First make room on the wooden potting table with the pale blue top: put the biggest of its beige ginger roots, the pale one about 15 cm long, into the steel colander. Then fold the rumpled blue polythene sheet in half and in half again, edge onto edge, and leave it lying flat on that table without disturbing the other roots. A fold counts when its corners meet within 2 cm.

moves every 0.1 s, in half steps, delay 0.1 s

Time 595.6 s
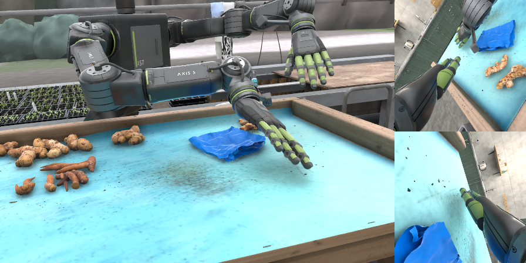C518 R528568408475587458568484428029t556604574i527641599m505654602r483643600l460623585e445531443 L566541472510599499516500599029t555396575i527357597m504347602r482355598l460377585e535502564

R465480518509468490500
R465480518509468490500e421482481
R465480518509466490500r499502497
R465480516509466490500
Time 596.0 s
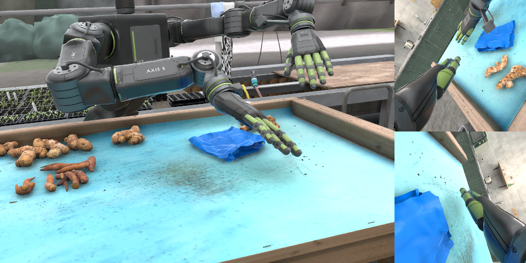C518 R521565411490591460581484444029t556604574i527641599m505654602r483642601l460623585e428529439 L565541472510599499516500599029t555396575i527357597m504347602r482355598l460377585e535502564

R465482516510466493500
R465482516510468493500r500503497
R465486514510468493500
R465490512510466493500
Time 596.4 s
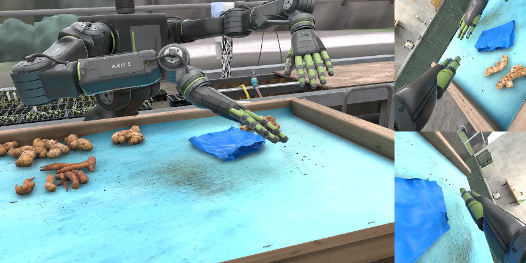C518 R515561414505594466592482465029t556604574i527641599m505654602r483642601l460623585e412524437 L566541472510599499516500599029t555396575i527357597m504347602r482355598l460377585e535502564

R467494508510466495500r500502497
R468498506510466495500r500502497
R468504504512468497500
R468506500512468497500r500502497 L498500504
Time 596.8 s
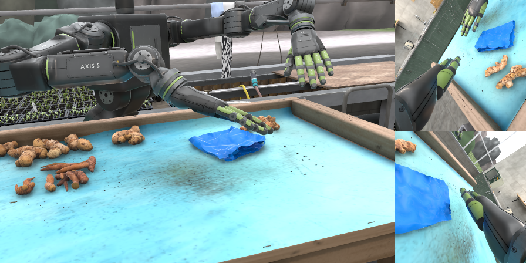C518 R508561416517596476597479488029t556604574i527641599m505654602r483643600l460623585e400519438 L565541472510599499516500599029t555396575i527357597m504347602r482355598l460377585e535502564

R468506500512466497500 L492504502
R468506502512466497500 L482512501498498500500
R468506502512466497500r499502497 L466528498496498500500
R470504502510466497500 L454542495494498498500
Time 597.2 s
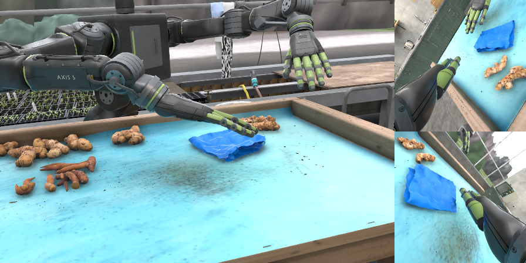C518 R501563415524597490597477510029t556604574i527641599m505654602r483642601l460623585e394518439 L564543472510599498516500599029t555396575i527357597m504347602r482355598l460377585e536503565

R470504502510466497500 L440552490492498498500
R470508502512466497500r500503497 L435556488492498500500e511526515
R472512502512466497500 L435556488492498500500e506518506
R476516503510466497500 L443554489492498500500
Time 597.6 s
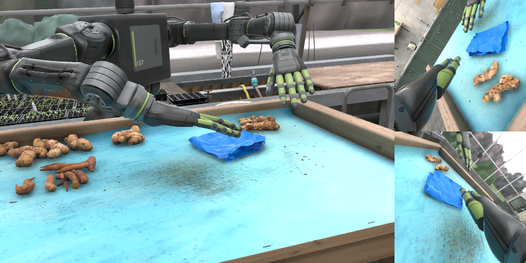C518 R495564416527596504591473531029t556604574i527641599m505654602r483642601l460623585e394519439 L552554469512599494514505599029t555396575i527357597m504347602r482355598l460377585e539509570

R480528503510468497500r500502497 L458544492
R486538503510470495500r500502497e544528495 L474530494496500500500
R492540504508478496500e540524496 L484524497
R498532502504488498500r500502497 L490522497
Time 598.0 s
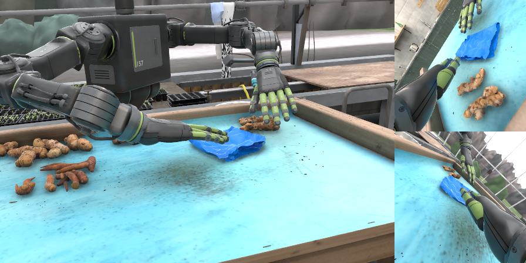C518 R490570416528594519580466550029t556604574i527641599m505654602r483643600l460623585e401525438 L543564466512599490513508599029t555396575i527357597m504347602r482355598l460377585e540512571

R498528504 L492522498
R498524504 L494520498
R498520502500500500500r500502497 L494520498
R500516502 L496516498
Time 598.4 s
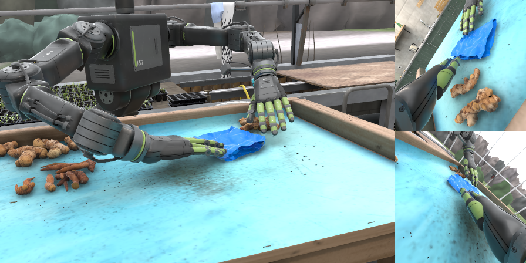C518 R490577416528593522577464553029t556604574i527641599m505654602r483642601l460623585e404528439 L541569465512599490513509599029t555396575i527357597m504347602r482355598l460377585e539515570

R500508502
hold
R500500504 L500498504
hold
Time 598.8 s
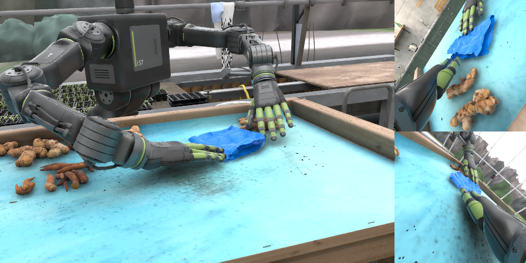C518 R490580416529593523577464553029t556604574i527642599m505654602r483642601l460623585e405529439 L541571464512599490513509599029t555396575i527357597m504347602r482355598l460377585e538517569

hold
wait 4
L498498500
L496500498
L496500496
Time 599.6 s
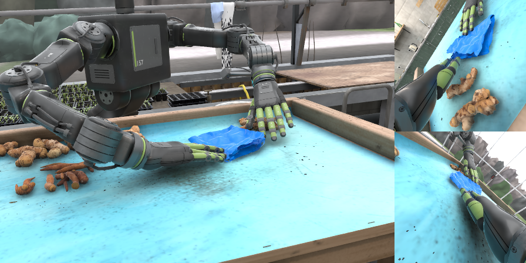C518 R490580416529593523577463553029t556604574i527642598m505654602r483643601l460623585e405529439 L541571464512599490513509599029t555396575i527357597m504347602r482355598l460377585e538517569

L496498494
L496498492
L496498492
L496498494
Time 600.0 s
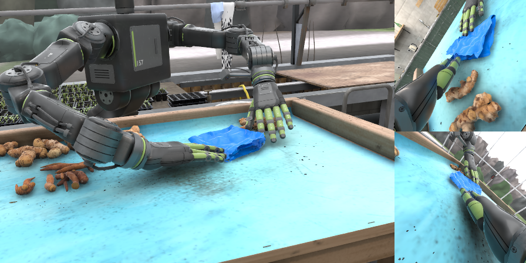C518 R490580416529593523577463553029t556604574i527642598m505654602r483643601l460623585e405529439 L540572462512599490513509599029t555396575i527357597m504347602r482355598l460377585e537517567

L496498494
L496498494
L496498492
L496498492
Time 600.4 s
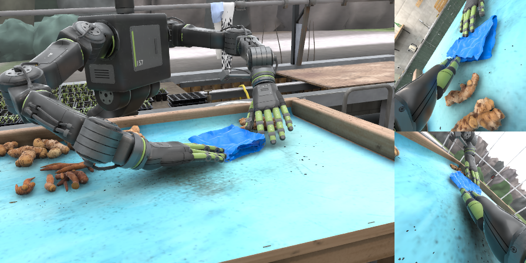C518 R490580416529593523577463553029t556604574i527642598m505654602r483643601l460623585e405529439 L540572460512599490513509599029t555396575i527357597m504347602r482355598l460377585e535518565

L496496494
L498496496
L498498498
hold
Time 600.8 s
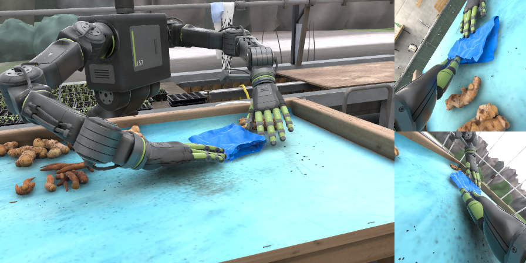C518 R490580416529593523577463553029t556604574i527642598m505654602r483643601l460623585e405529439 L539572458512599490513509599029t555396575i527357597m504347602r482355598l460377585e534518562

hold
hold
L501496510
L503496518
L505494522
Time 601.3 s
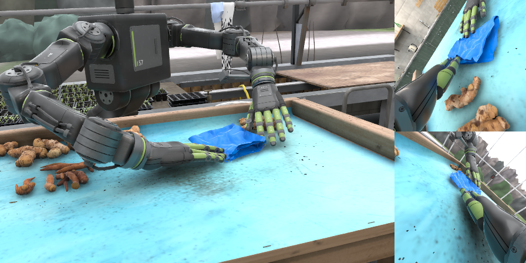C518 R490580416529593523577463553029t556604574i527642598m505654602r483643600l460623585e405529439 L539572459512599490513509599029t555396575i527357597m504347602r482355598l460377585e534518563

L507494522
L511490519498498500500
L513488511494500502500
L518482495488500505500
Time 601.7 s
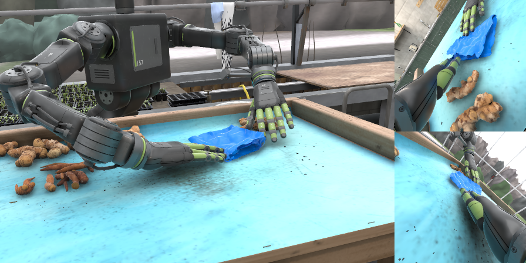C518 R490580416529593523577463553029t556604574i527642598m505654602r483643600l460623585e405529439 L541571463513599489513509599029t555396575i527357597m504347602r482355598l460377585e537518567

L521480483484500507500
L519482479486500507500
L515486483490502505500
L506490492494500502500
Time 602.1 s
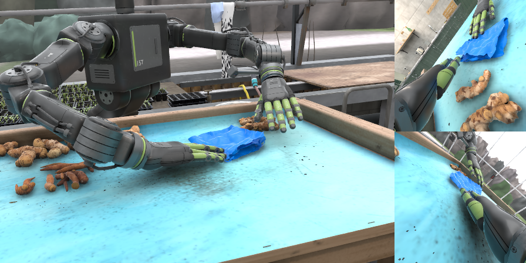C518 R490580416529593523577463553029t556604574i527642598m505654602r483643600l460623585e405529439 L546568459509597479512519597029t555396575i527357597m504347602r482355598l460377585e537520568

hold
Rr499502497 L500498504
hold
hold
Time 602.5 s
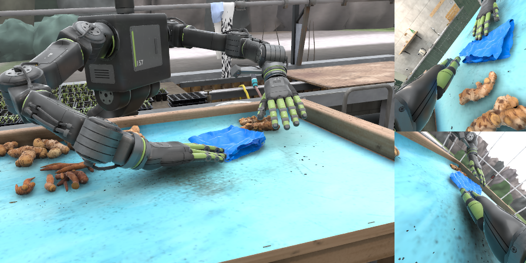C518 R490580416529593523577463553029t556604574i527642598m505654602r483643600l460623585e405529439 L546567458508597477512522597029t555396575i527357597m504347602r482355598l460377585e536521567

R500488502 L506488506502502500500
R500476502 L513478513504502500500
R500460502498502502500 L527458524508502498500
R500450504498506502500r500503497 L538442534514502497500
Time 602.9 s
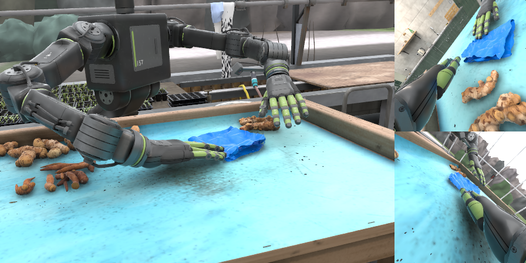C518 R490578416528593523577464553029t556604574i527642599m505654602r483642601l460623585e405529439 L548565459507597478513521597029t555396575i527357597m504347602r482355598l460377585e537520567

R504444500496514502500 L548430541516502497500e502448496
R510442499494522504500 L550426541518502497500
R516450499490530505500r500502497 L550428539518502497500
R520464501488534505500r499502497 L542438535516502499500
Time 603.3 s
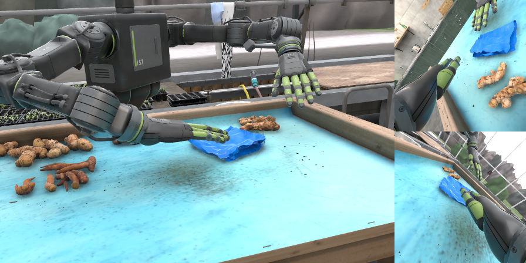C518 R491567415528594517582467546029t556604574i527641599m505654602r483644599l460623585e400523438 L558551467509599489515509598029t555396575i527357597m504347602r482355598l460377585e538510567

R524476503488534503500 L530454528510502499500
R528482506488534503500r500502497 L517472519506500498500
R530486506488534503500 L507486510504500498500
R530488506488534503500
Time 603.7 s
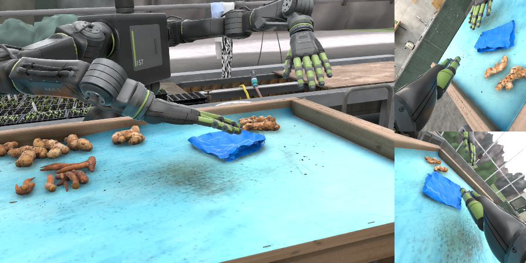C518 R497562415526596502593474526029t556604574i527641599m505654602r483643600l460623585e395518439 L565542472510599498516501599029t555396575i527357597m504347602r482355598l460377585e536503565

R530490506490534501500r500502497
R530490508488534501500
R530490508488534503500 L500498504
R532490506488534503500r499502497
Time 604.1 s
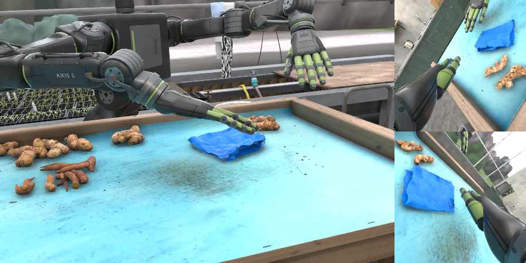C518 R503561415523597487597478504029t556604574i527641599m505654602r483642601l460623585e395517439 L565541472510599499516500599029t555396575i527357597m504347602r482355598l460377585e535503564

R532492504488534503500e533508492
R532494502488534503500e543506490
R532498498488534503500r500503497e553512491
R532502496490534505500e560522494
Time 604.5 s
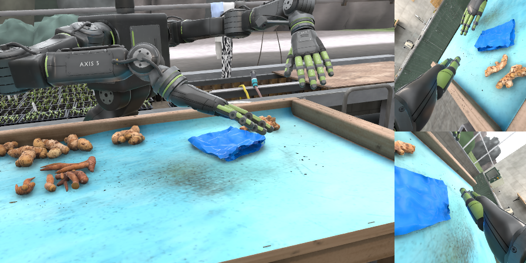C518 R510559415515595474596480482029t556604574i527641599m505654602r483641602l460623585e402519437 L566541473510599499516500599029t555396575i527357597m504347602r482355598l460377585e535503564

R532508494490534507500e568526496
R533512490489536509500r500502497e574524498
R535516488489534509500r500502497
R535516488489534509500
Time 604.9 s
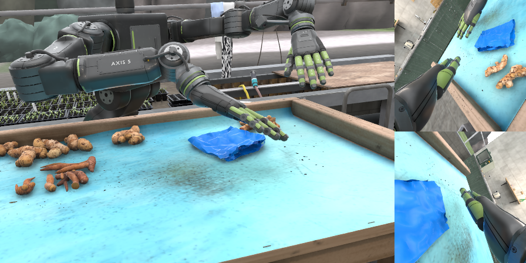C518 R516561413502593465590483459029t556604574i527641599m505654602r483644599l460623585e416523437 L566541472511599499516500599029t555396575i527357597m504347602r482355598l460377585e535503564

R533516488489534509500r500502497
R533516488489534509500
R535518488491534510500
R533516490491532510500r499502497
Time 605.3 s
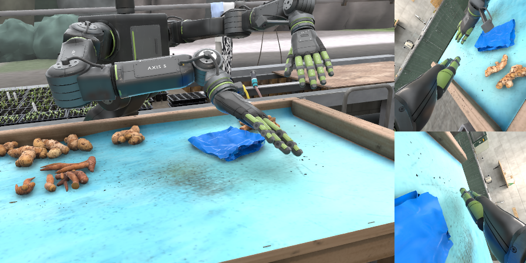C518 R523565410486590459577485439029t556604574i527641599m505654602r483642601l460623585e433527439 L566541472511599499516500599029t555396575i527357597m504347602r482355598l460377585e535503564

R527512492492524508500
R516508495494516506500
R506502498r500503497
R500498502498502500500
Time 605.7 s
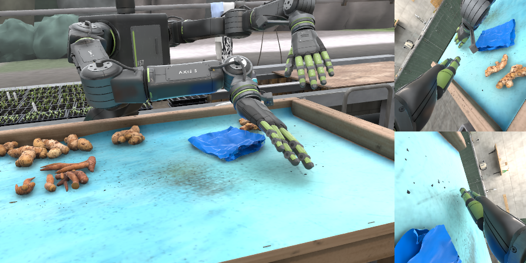C518 R529568407473587459565485426029t556604574i527641599m505654602r483642602l460623585e448529444 L566541473510599499516500599029t555396575i527357597m504347602r482355598l460377585e535503564

hold
Rr500502497
Rr500502497
R498496504498502502500
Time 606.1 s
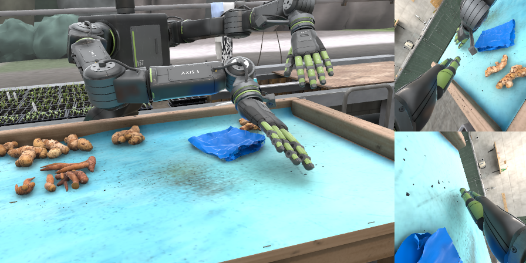C518 R529568407473587458565484425029t556604574i527641599m505654602r483644599l460623585e448529444 L566541472511599499516500599029t555396575i527357597m504347602r482355598l460377585e535503564

R496492504494504506500r500502497
R492488506485508509500
R490488507481510513500
R489486509479512515500r500502497
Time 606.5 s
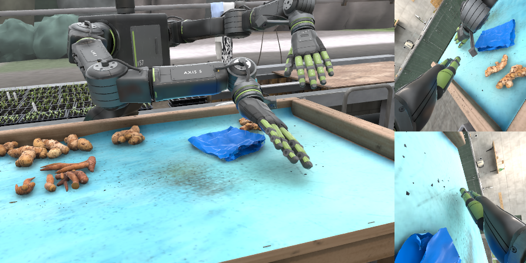C518 R528567407468583455563483424029t556604574i527641599m505654602r483642601l460623585e450529445 L566541472511599499516500599029t555396575i527357597m504347602r482355598l460377585e535503564

R488486507477512515500
R488486507477512515500e525494512
R488488505479510515500r499502497
R492488506485508511500
